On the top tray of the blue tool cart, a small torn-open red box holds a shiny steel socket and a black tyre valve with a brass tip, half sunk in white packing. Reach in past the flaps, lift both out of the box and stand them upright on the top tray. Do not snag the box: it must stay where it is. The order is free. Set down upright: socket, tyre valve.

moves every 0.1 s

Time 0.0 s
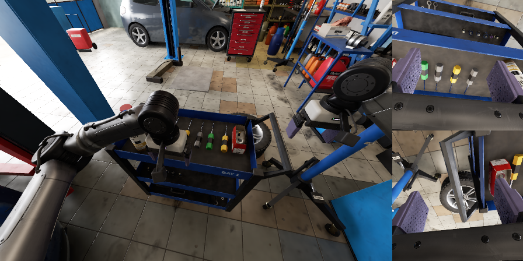C548 R581582313500600500402500518094e619571249 L476595301500600500402500518094e403584299

hold
B504500505
B511500516
B517500525
B515500523
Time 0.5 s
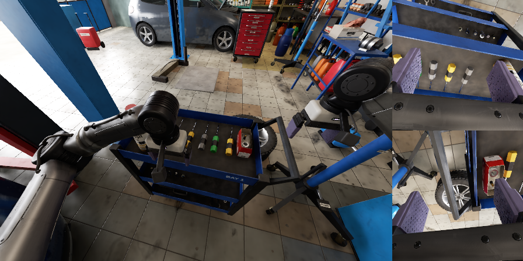C548 R581582313500600500402500518094e619571247 L476595301500600500402500518094e404584299

hold
hold
hold
hold
hold
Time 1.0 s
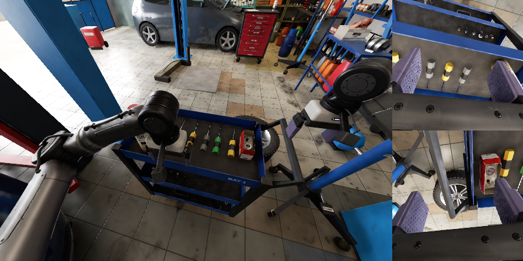C548 R581582313500600500402500518094e619571249 L476595301500600500402500518094e403584299

hold
hold
hold
hold
hold
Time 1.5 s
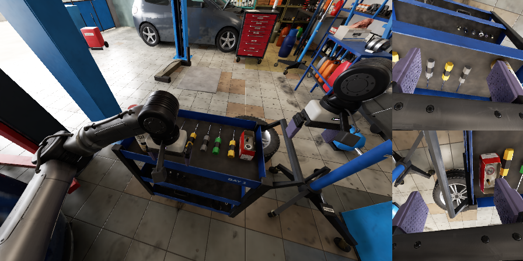C548 R581582313500600500402500518094e619571249 L476595301500600500402500518094e403584299

R497504505500503500460e498496502
R494508509500508500460e496492504
R490512514500515500460e495489504
R487516518500522500460e492485507
R485520522500527500460e487490513
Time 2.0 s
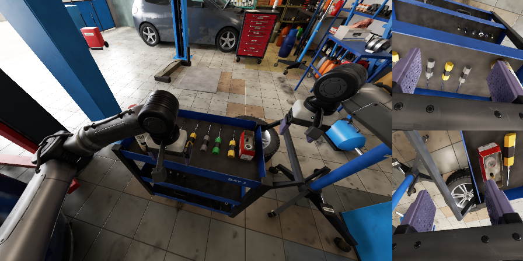C548 R577588320500600500410500544066e616566252 L476595301500600500402500518094e403584299

R484523525500529500500e484499516
R483525526501530500500e481507520
R483526526501530500500e480510520
R483527525500529500500
R484528523500529500500
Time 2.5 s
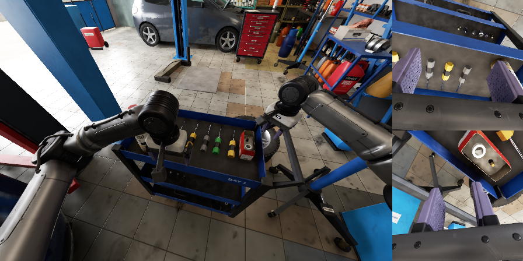C548 R568602334500600499446501584040e606569262 L476595301500600500402500518094e403584299

R485530521501530500500
R487532519501530500500
R490535516500530500500
R492535513500529500500
R494533509501527500500e491513506
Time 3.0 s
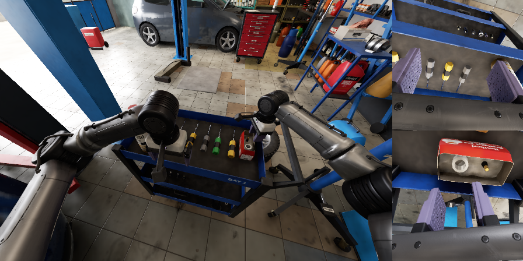C548 R562620343500600499499501600040e597578269 L476595301500600500402500518094e403584299

R496528506501525500500
R497521504501518500500
R498515503500511500500
R499507501500505500500
R500502501
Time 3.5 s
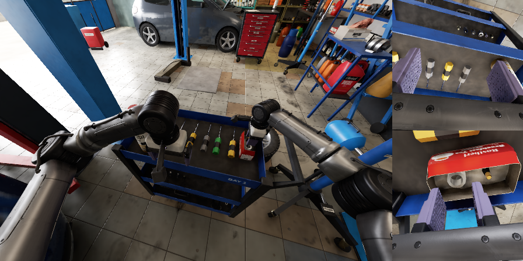C548 R561628344500600500523500597040e594582270 L476595301500600500402500518094e403584299

hold
R500500500
R500501499
R501507498500501500500
R502513498
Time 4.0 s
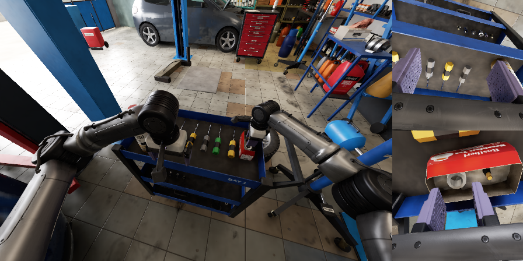C548 R561630344500600500524500597040e595583270 L476595301500600500402500518094e403584299

R501518498
R500521499
R500522500
R500521500
R500518500
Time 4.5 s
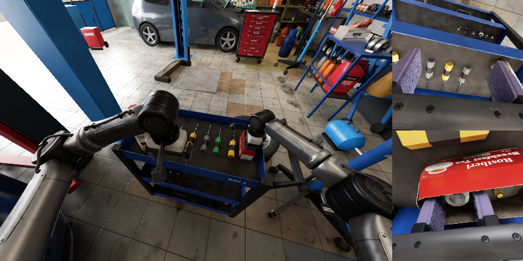C548 R561641344500600500524500597040e594589269 L476595301500600500402500518094e403584299

R500514500
R500507500
R500502500
hold
R500500500500500500481
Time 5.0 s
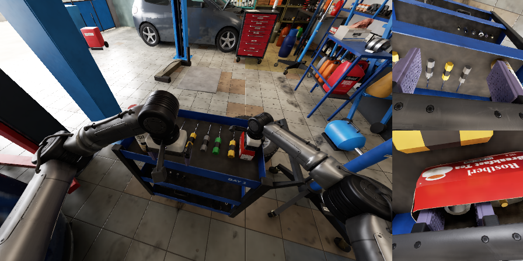C548 R561644344500600500524500597040e594591269 L476595301500600500402500518094e403584299

hold
hold
hold
hold
hold
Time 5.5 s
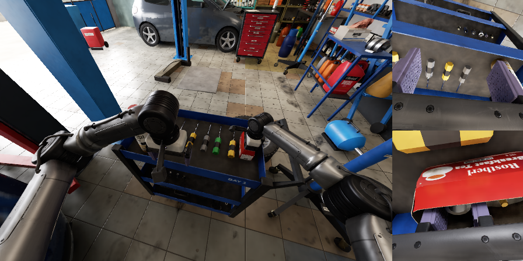C548 R561644344500600500524500597032e594591269 L476595301500600500402500518094e403584299

hold
hold
hold
hold
R500490500
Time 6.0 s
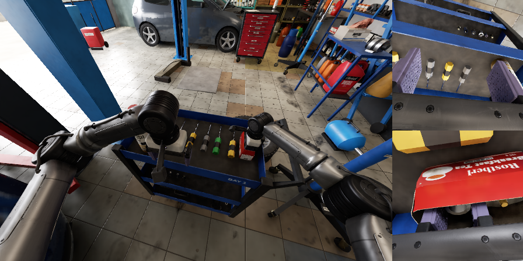C548 R561644344500600500524500597031e594591269 L476595301500600500402500518094e403584299

R500479500
R500471501e502483502
R501469500e503482501
R500467499e504482499
R498467496
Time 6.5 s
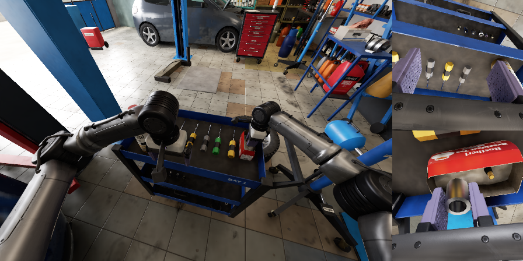C548 R561628343500600500524500597031e595583269 L476595301500600500402500518094e403584299

R492471482
R487479467
R484491457
R483503455
R486522463e516509487
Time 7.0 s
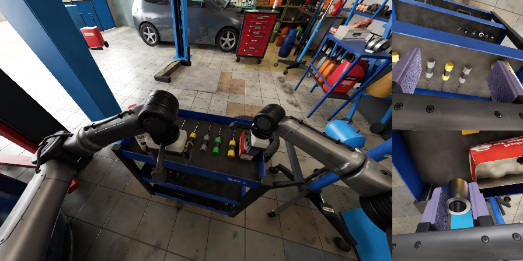C548 R554622325500600501523499597031e605581263 L476595301500600500402500518094e403584299

R490537473
R494545485
R497545494
R499538499
R500527500
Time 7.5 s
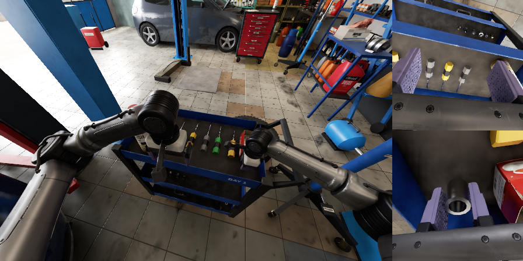C548 R551644319500600500524500597031e607591260 L476595301500600500402500518094e403584299

R500514501
hold
hold
hold
R501504499
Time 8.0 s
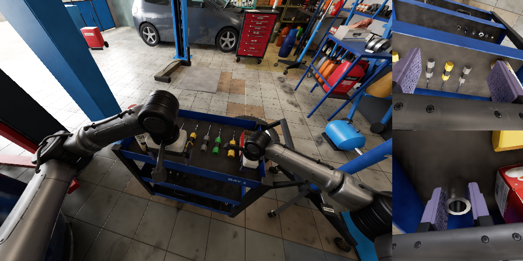C548 R551646319500600500524500597031e607593260 L476595301500600500402500518094e403584299

R501508500
R500509500
R499506500500500500514
R500503500500500500512
hold
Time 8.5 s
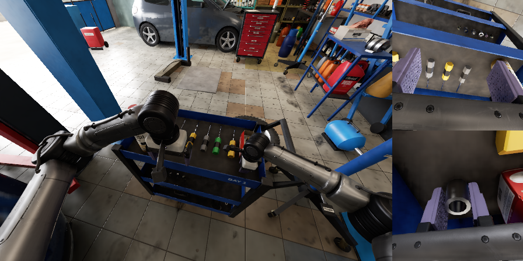C548 R551649319500600500524500597031e606594259 L476595301500600500402500518094e403584299

hold
hold
hold
hold
hold
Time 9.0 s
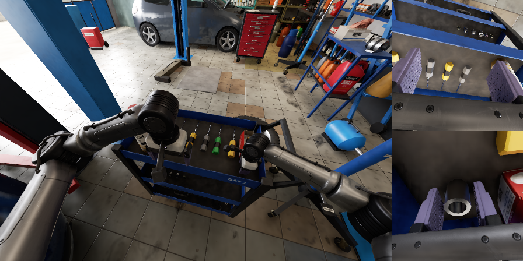C548 R552650319500600500524500597043e606594259 L476595301500600500402500518094e403584299

R500488500
R500474500500500500482e503485501
R501460503e503478502
R503454507e500477504
R507459520e494479508
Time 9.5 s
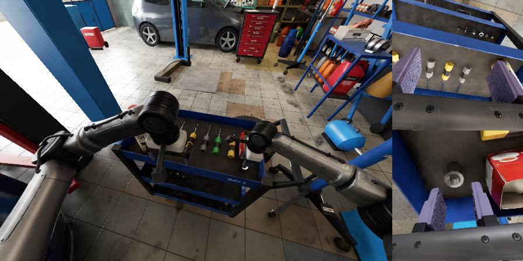C548 R552633321500600500524500597034e607587260 L476595301500600500402500518094e403584299

R511471535e486483513
R514486546
R516496550
R517503551
R517504549
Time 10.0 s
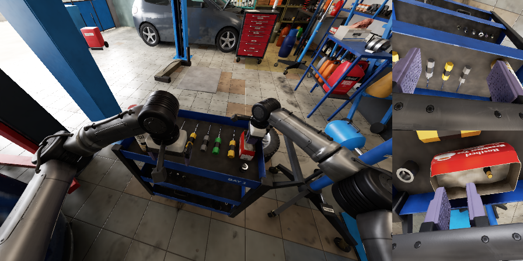C548 R561627346499600499524501597025e594582270 L476595301500600500402500518094e403584299

R514503540
R509502529
R505502515
R502501505
hold
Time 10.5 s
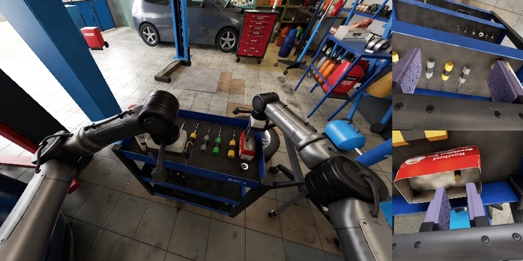C548 R564628357500600500524501597025e580581277 L476595301500600500402500518094e403584299

hold
R500507500
R500515500
R500520499
R499522499
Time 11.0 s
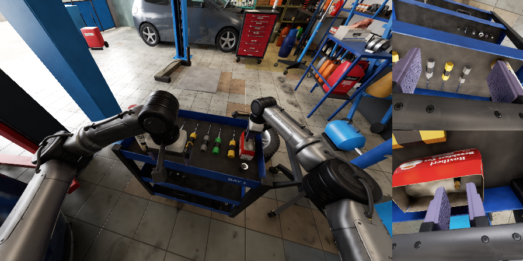C548 R564634357500600500524500597025e580584276 L476595301500600500402500518094e403584299

R500523500
R500522501
R500518500e497506500
R500514500
R501508500
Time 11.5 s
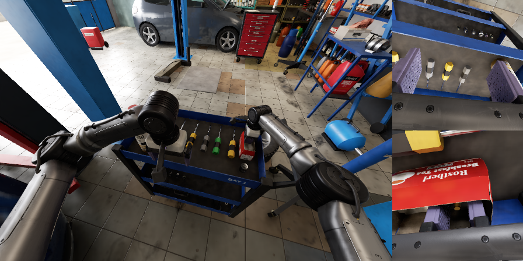C548 R564644357500600500524500597025e578589277 L476595301500600500402500518094e403584299

hold
hold
R500500500500501500474
hold
R500500500500500500500
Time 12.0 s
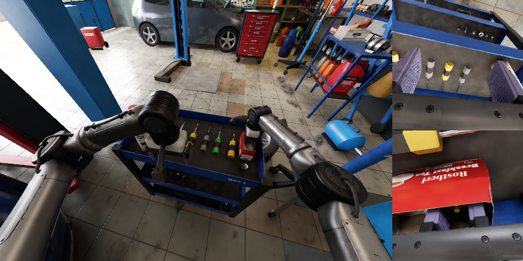C548 R564644357500600500524500597025e578589277 L476595301500600500402500518094e403584299

hold
hold
hold
hold
hold
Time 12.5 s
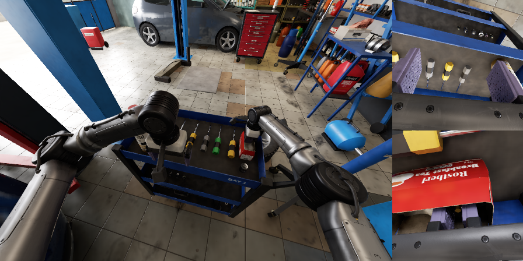C548 R564644357500600500524500597013e578589277 L476595301500600500402500518094e403584299

hold
hold
hold
hold
R500488500
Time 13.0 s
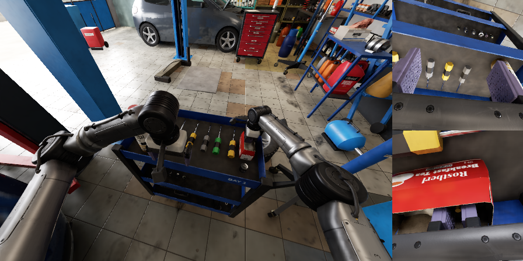C548 R564644357500600500524500597012e578589277 L476595301500600500402500518094e403584299

R500477500
R501469501
R500467500
R498464497
R493464492
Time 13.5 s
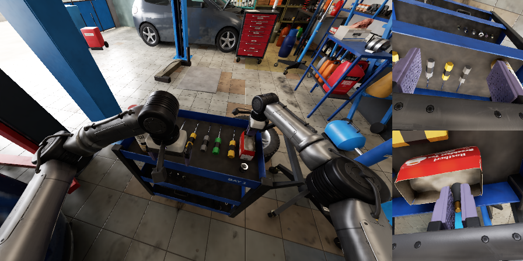C548 R564627356500600500524500597012e581582276 L476595301500600500402500518094e403584299

R483473480e523485490
R473484466
R467494458
R465499456
R464502457
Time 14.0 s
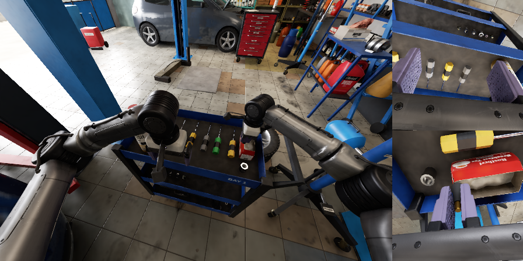C548 R548620337500600501524499597012e594579270 L476595301500600500402500518094e403584299

R465505458
R470518464e507509495
R477534472
R487545484
R494549493
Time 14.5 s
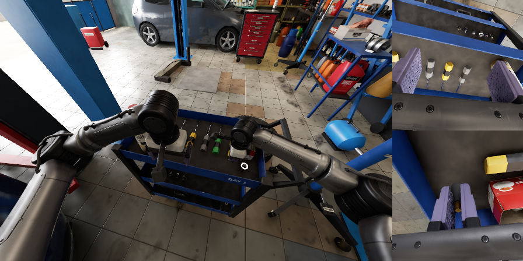C548 R536635322500600500524500597012e597586268 L476594301500600500402500518094e403584299

R498542499
R500531500
R500516500
hold
hold
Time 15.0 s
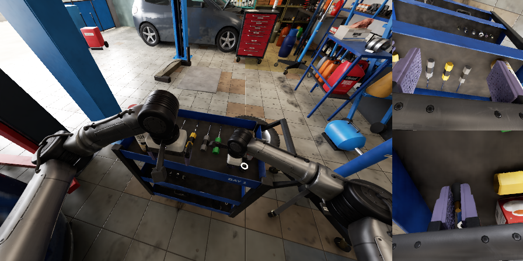C548 R536646322500600500524500597012e596593267 L476594301500600500402500518094e403584299

R500504501
R500508500
R500508500
R500506500500500500516
hold
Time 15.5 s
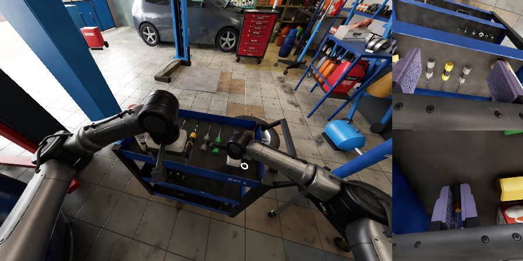C548 R536649322500600500524500597012e596595267 L476594301500600500402500518094e403584299

hold
hold
hold
R500501500
hold
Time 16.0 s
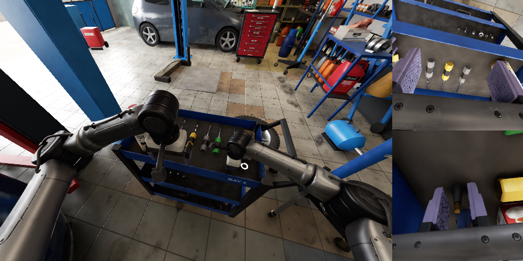C548 R536649322500600500524500597028e596595267 L476594301500600500402500518094e403584299

hold
hold
R500490500e501492501
R500479500e503486501
R500468500e503482502
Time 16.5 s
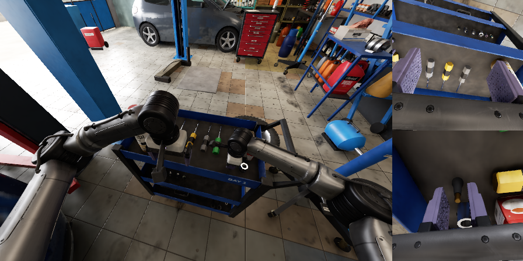C548 R536644322500600500524500597028e596592267 L476595301500600500402500518094e403584299

R499462499
R497458498
R494460497
R493468496
R494477496
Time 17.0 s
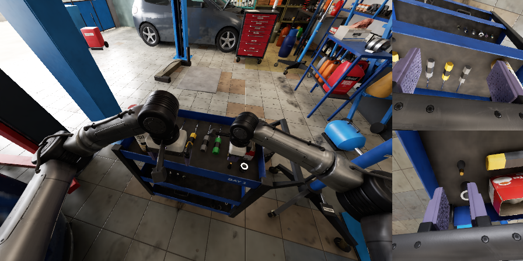C548 R534624321500600500524500597028e597583268 L476595301500600500402500518094e403584299

R497489498
R499497499
hold
R500500500
hold
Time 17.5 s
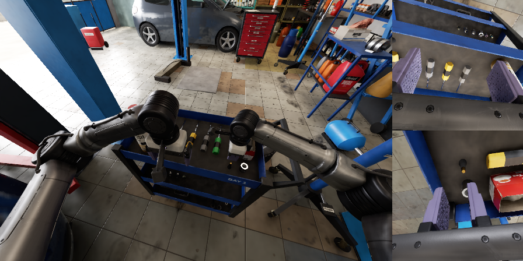C548 R533622320500600500524500597028e596582269 L476595301500600500402500518094e403584299

hold
hold
hold
hold
hold
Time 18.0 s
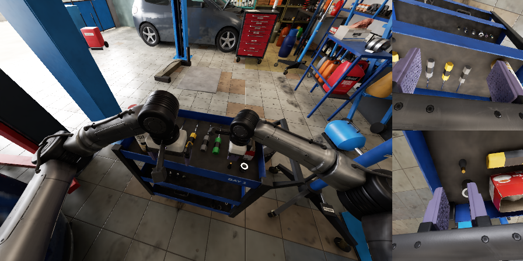C548 R533622320500600500524500597028e596582269 L476595301500600500402500518094e403584299

hold
hold
hold
hold
hold
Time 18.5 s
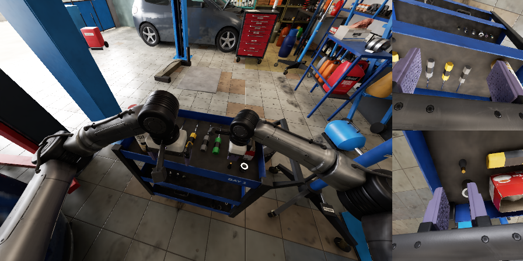C548 R533622320500600500524500597028e596582269 L476595301500600500402500518094e403584299

done
